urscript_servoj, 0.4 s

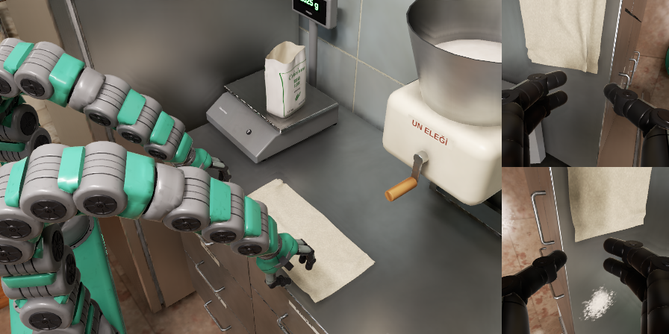R joints 17 1 4 30 8 12 -37, 544 -313 1028, 43 9 -90, 88 19 44, 38, tips 0 -28 145, 12 27 147, -12 27 146. L joints -36 0 -5 31 -13 14 58, 472 19 1028, 43 9 -90, -88 -20 -44, 37, tips 0 28 145, 12 -27 147, -12 -27 146. Camera 243 -952 1966, 24 71 -66, 92 -38 -6
servoj([0.3034, 0.0096, 0.0784, 0.5240, 0.1326, 0.2082, -0.6495]) # right
rq_move(179) # right
set_thumb([0.000, -0.028, 0.145]) # right
set_index([0.012, 0.027, 0.147]) # right
set_middle([-0.012, 0.027, 0.146]) # right
servoj([-0.6198, -0.0069, -0.0941, 0.5379, -0.2297, 0.2384, 1.0147]) # left
rq_move(179) # left
set_thumb([0.000, 0.028, 0.145]) # left
set_index([0.012, -0.027, 0.147]) # left
set_middle([-0.012, -0.027, 0.146]) # left

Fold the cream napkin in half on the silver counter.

servoj([0.3026, 0.0039, 0.0728, 0.5075, 0.1354, 0.2372, -0.6372]) # right
rq_move(175) # right
set_thumb([0.000, -0.029, 0.145]) # right
set_index([0.012, 0.028, 0.147]) # right
set_middle([-0.012, 0.028, 0.146]) # right
servoj([-0.6213, -0.0128, -0.0861, 0.5214, -0.2363, 0.2675, 0.9987]) # left
rq_move(174) # left
set_thumb([0.000, 0.029, 0.145]) # left
set_index([0.012, -0.028, 0.147]) # left
set_middle([-0.012, -0.028, 0.146]) # left
